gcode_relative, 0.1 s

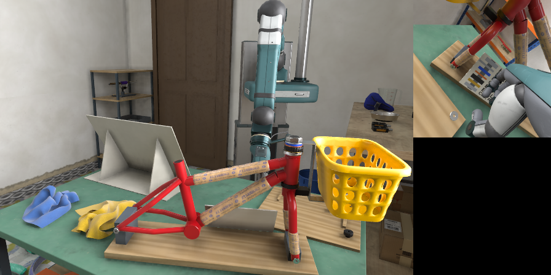R 608 -134 848, -1 0 -100, 96 -26 -1, 15, tips 18 26 107, 17 68 108, 6 43 74. Base. Camera 1439 -322 1234, -97 2 -26, 2 100 2

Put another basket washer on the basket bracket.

G91 G1 X-0.1 Y0.0 Z-15.4
